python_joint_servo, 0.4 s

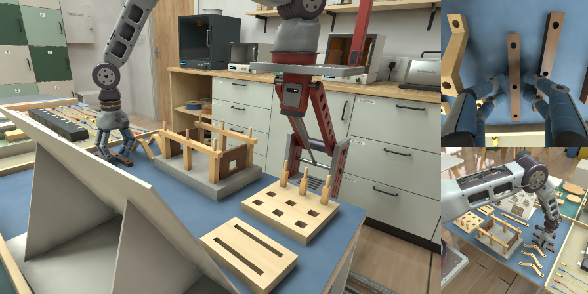R joints 28 75 75 0 29 -28, 737 -304 20, 0 0 -100, 100 0 0, 28, tips 18 -22 146, 18 22 147, -18 23 147, -18 -23 147. Torso joints 571. Base. Camera 1093 470 356, -70 -62 -36, -67 74 3
arm.servo_j([0.495, 1.317, 1.312, -0.002, 0.511, -0.495])
arm.gripper.move(0.028)
arm.move_thumb(0.018, -0.022, 0.146)
arm.move_index(0.018, 0.022, 0.147)
arm.move_middle(-0.018, 0.023, 0.147)
arm.move_ring(-0.018, -0.023, 0.147)
torso.move(0.571)
base.move(0.000, 0.000, 0.000)

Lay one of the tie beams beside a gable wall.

arm.servo_j([0.495, 1.324, 1.307, -0.002, 0.508, -0.494])
arm.move_ring(-0.018, -0.023, 0.146)
